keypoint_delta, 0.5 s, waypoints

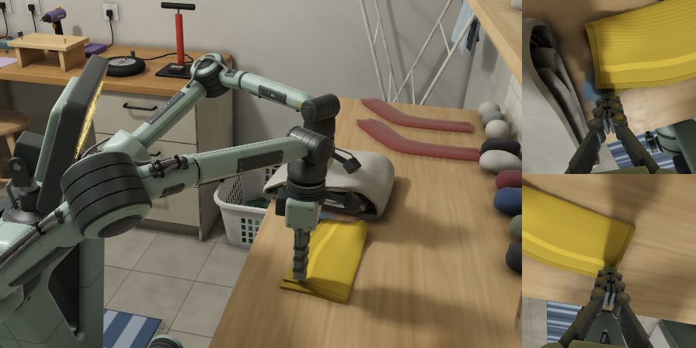R 81 591 746, 0 100 0, -23 0 -97, 0. L 125 608 956, 1 100 0, -38 1 -92, 0. Camera 629, 1 47 88, 100 -2 0

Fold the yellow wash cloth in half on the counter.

R516508538499501501499501501 L500502500500500501500500501
